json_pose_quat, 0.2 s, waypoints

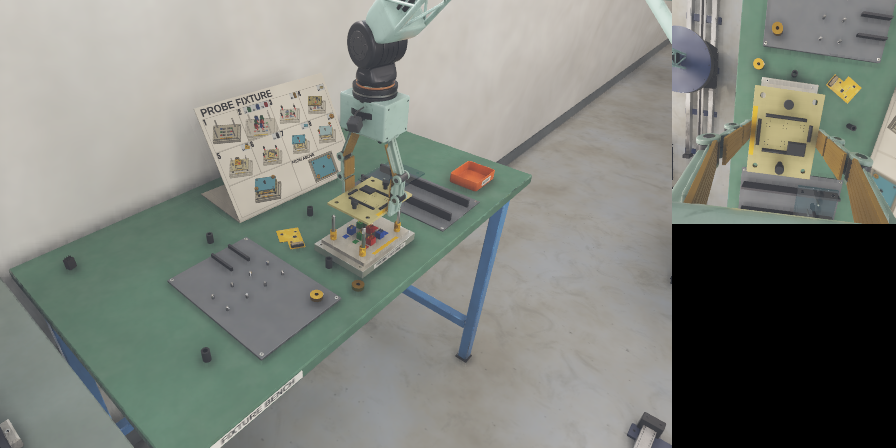R 851 -205 137, 0 -2 -100, 100 1 0, 119. Base. Camera 277 534 710, 55 -60 -57, -73 -68 1
{"arm": {"position": [0.851, -0.205, 0.137], "rotation": [0.005, 0.703, 0.711, -0.007], "gripper": 0.119}, "base": [0.000, 0.000, 0.000]}

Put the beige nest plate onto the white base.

{"arm": {"position": [0.852, -0.197, 0.128], "rotation": [0.001, 0.703, 0.711, -0.003], "gripper": 0.106}}
